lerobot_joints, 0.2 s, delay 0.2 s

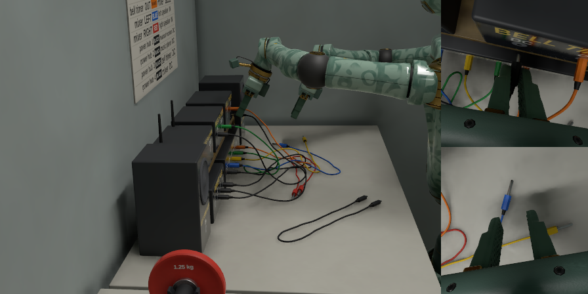R joints 89 33 -72 101 92 -100 77, 605 -118 114, 42 14 -90, 31 -95 0, 30. L joints 109 12 -92 63 100 -99 101, 703 103 164, 43 14 -89, 31 -95 0, 11. Torso joints 230. Base. Camera -57 1758 622, 43 -85 -30, -90 -44 -4
{"right_j1.pos": 88.5, "right_j2.pos": 33.2, "right_j3.pos": -72.2, "right_j4.pos": 100.6, "right_j5.pos": 92.1, "right_j6.pos": -100.4, "right_j7.pos": 76.8, "right_grip.pos": 27, "left_j1.pos": 108.6, "left_j2.pos": 12.4, "left_j3.pos": -91.9, "left_j4.pos": 63.5, "left_j5.pos": 100.4, "left_j6.pos": -99.1, "left_j7.pos": 100.9, "left_grip.pos": 10, "t1.pos": 230.0, "forward.pos": 0.0, "left.pos": 0.0, "turn_left.pos": 0.0}

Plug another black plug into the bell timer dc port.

{"right_j1.pos": 88.5, "right_j2.pos": 33.2, "right_j3.pos": -72.2, "right_j4.pos": 100.6, "right_j5.pos": 92.1, "right_j6.pos": -100.4, "right_j7.pos": 76.8, "right_grip.pos": 27, "left_j1.pos": 108.4, "left_j2.pos": 12.1, "left_j3.pos": -91.6, "left_j4.pos": 62.0, "left_j5.pos": 100.1, "left_j6.pos": -98.7, "left_j7.pos": 99.5, "left_grip.pos": 0, "t1.pos": 230.0, "forward.pos": 0.0, "left.pos": 0.0, "turn_left.pos": 0.0}
